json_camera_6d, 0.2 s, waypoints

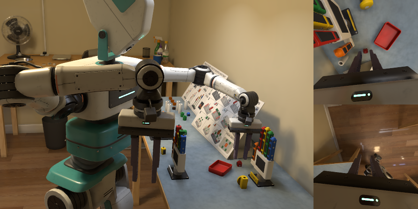R -30 177 826, -5 94 32, -100 -7 4, 36. L 360 222 1437, -5 94 33, -100 -4 -2, 31. Base. Camera 1553, 5 -95 -32
{"right": {"position": [-0.030, 0.177, 0.826], "rotation": [-0.062, 0.321, -0.945, -0.997, -0.069, 0.042], "gripper": 0.036}, "left": {"position": [0.360, 0.222, 1.437], "rotation": [0.002, 0.326, -0.946, -0.999, -0.044, -0.017], "gripper": 0.031}, "base": [0.000, 0.000, 0.000]}

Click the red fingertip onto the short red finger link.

{"right": {"position": [-0.030, 0.177, 0.826], "rotation": [-0.063, 0.322, -0.945, -0.997, -0.067, 0.043], "gripper": 0.036}, "left": {"position": [0.361, 0.232, 1.440], "rotation": [0.002, 0.326, -0.945, -0.999, -0.044, -0.017], "gripper": 0.036}, "base": [0.000, 0.000, 0.000]}
